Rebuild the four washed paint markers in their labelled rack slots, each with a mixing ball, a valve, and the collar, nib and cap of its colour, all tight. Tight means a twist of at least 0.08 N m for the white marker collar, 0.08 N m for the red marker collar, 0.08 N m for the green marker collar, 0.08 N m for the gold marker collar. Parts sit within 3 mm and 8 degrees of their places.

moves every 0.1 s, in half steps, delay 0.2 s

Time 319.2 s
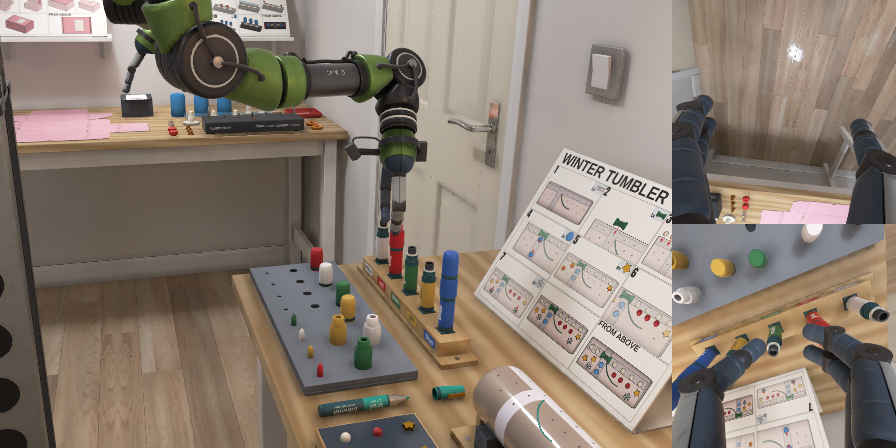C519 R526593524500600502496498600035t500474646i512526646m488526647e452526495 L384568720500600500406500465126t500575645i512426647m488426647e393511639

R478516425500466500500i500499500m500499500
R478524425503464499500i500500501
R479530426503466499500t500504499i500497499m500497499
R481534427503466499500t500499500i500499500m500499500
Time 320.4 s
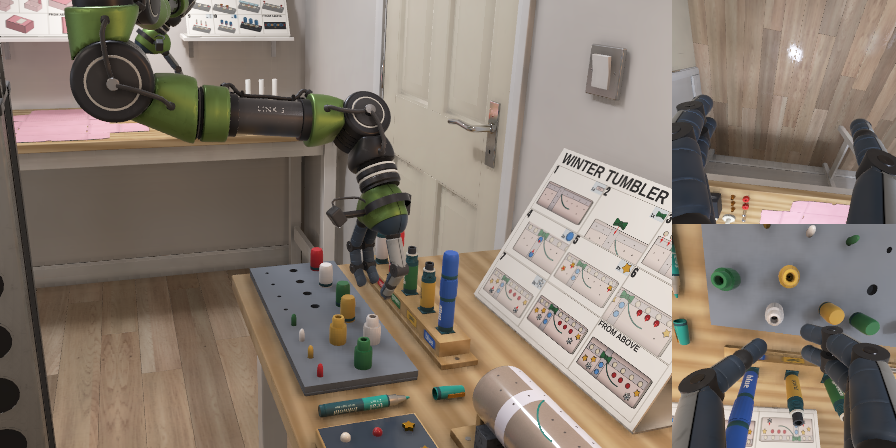C519 R517606489498600504449495586032t500475645i512524646m488524646e428531479 L384568720500600500406500465126t500575645i512426647m488426647e393511640

R498550495500500500500
R499542497
R501534498
R499528497
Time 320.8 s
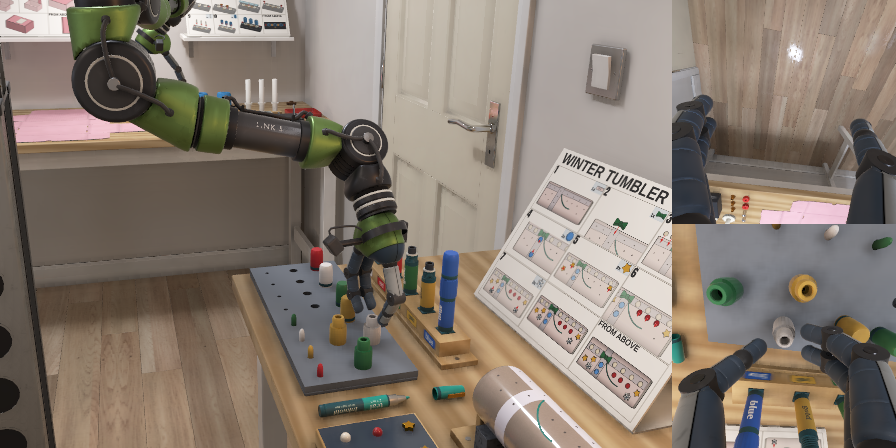C519 R516615486498600504449496586032t500475645i512524646m488524646e429531480 L384568720500600500406500465126t500575645i512426647m488426647e393511640

R497518497
hold
R499502497
hold
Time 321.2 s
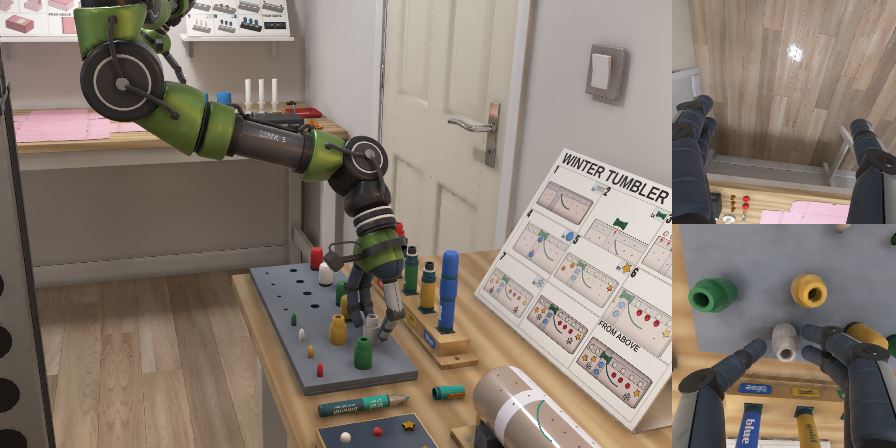C519 R516621486498600504449496586032t500475645i512524646m488524646e431530480 L384568720500600500406500465126t500575645i512426647m488426647e393511640

hold
R499500497t500501500i500499500
R498500495t500505499i500496499m500497499
Rt500505500i500495500m500495500
hold
Rt500503501i500496501
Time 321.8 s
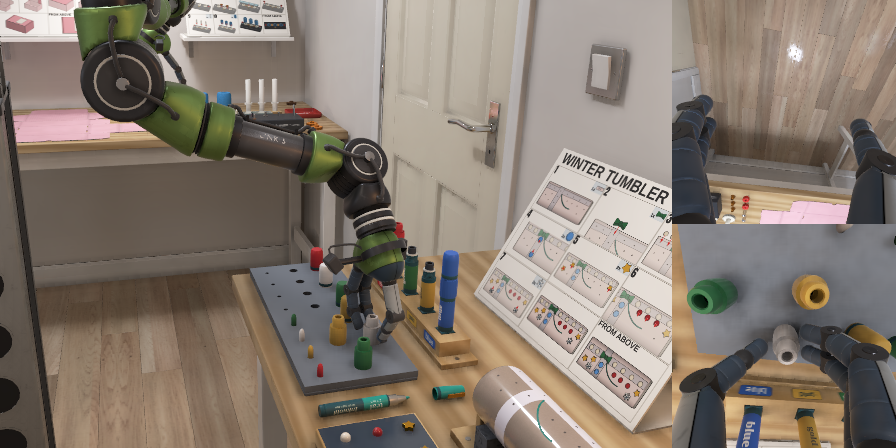C519 R516621486498600504449496586028t500477645i512522646m488523646e432530480 L384568720500600500406500465126t500575645i512426647m488426647e393511639

Rt500504500i500496500m500496500
Rt500502500i500499500m500499500
Rt500507498i500495499m500494499
Rt500511496i500492497m500492497
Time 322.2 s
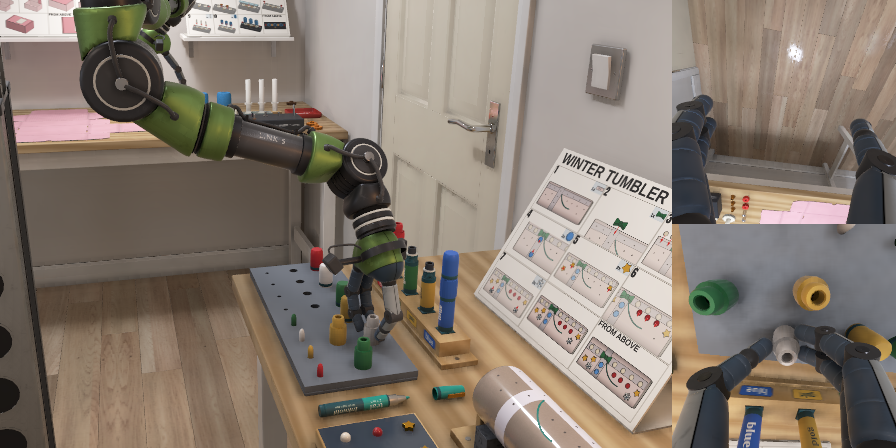C519 R516621486498600504449496586020t500481646i512518647m488519646e431531480 L384568720500600500406500465126t500575645i512426647m488426647e393511639

hold
Rt500510496i500491497m500491497
hold
Rm500491497
